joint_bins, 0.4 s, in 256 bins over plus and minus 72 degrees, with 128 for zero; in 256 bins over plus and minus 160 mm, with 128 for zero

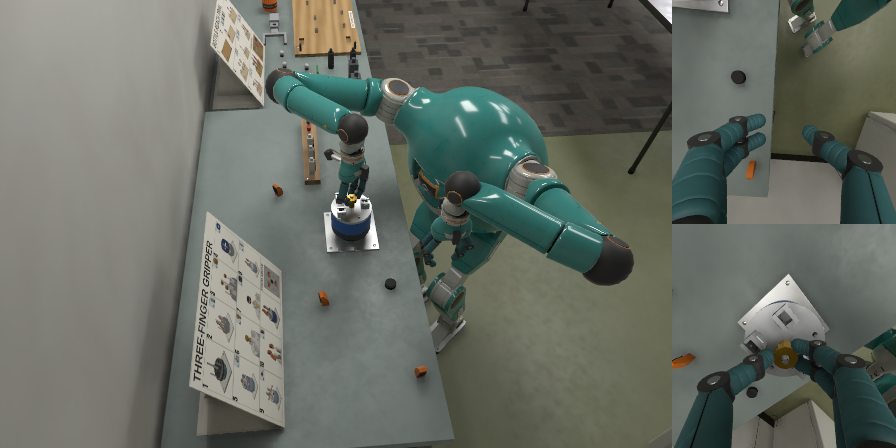R joints 125 65 -64 127 112 -96 -103, 375 -107 149, -1 0 -100, -96 -27 1, 18, tips 0 -18 145, 12 16 146, -12 18 146. L joints 135 87 -73 133 -60 94 -137, 358 198 172, 0 0 -100, -82 57 0, 40, tips 0 29 145, 12 -28 147, -12 -28 146. Torso joints 333. Base. Camera 1030 564 1153, -43 -48 -77, -75 66 0

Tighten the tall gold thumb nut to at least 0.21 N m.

135 130 118 128 129 133 215 6 128 127 129 128 129 128 128 128 128 128 128 128 128 128 128 128 81 128 128 128 128 128 128 128 128 128 129 128 128 128
